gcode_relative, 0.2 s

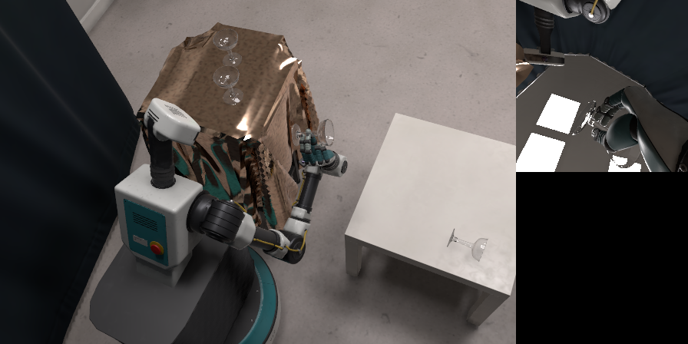R 470 -293 870, 29 31 90, -93 -12 34, 10, tips 15 33 124, 24 58 125, 6 58 125, -10 43 56, -22 42 51. Camera -234 -697 2112, 38 34 -86, 43 -89 -16

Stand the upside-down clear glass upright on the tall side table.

G91 G1 X-0.2 Y39.9 Z24.9 A-11.7 B-2.5 C-0.4 S0.0
